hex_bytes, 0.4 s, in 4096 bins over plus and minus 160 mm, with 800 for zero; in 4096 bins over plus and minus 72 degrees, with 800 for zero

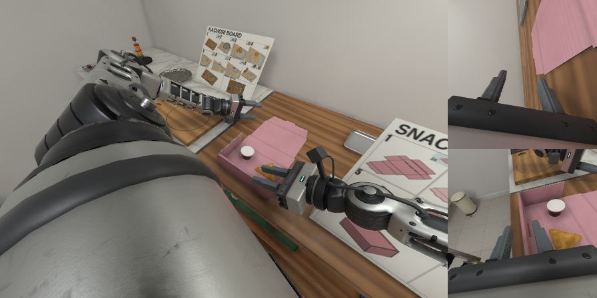R 103 352 212, -67 47 57, 65 0 76, 36. L 135 372 533, 97 19 12, -21 97 13, 56. Base. Head 56 49. Camera 1288, 0 76 65, 100 0 0

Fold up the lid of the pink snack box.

76D80084E800800800BF98008008008008008007E2800800800800800
